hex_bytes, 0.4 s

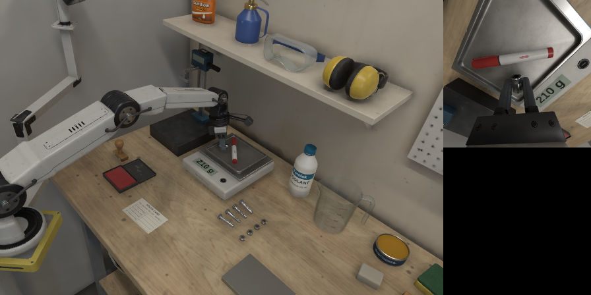R 64 722 976, 19 98 -1, -3 0 -100, 18. Camera 820, 5 60 80, 100 -8 0

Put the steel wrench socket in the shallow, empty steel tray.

7DD7FB8BD800800800FE5
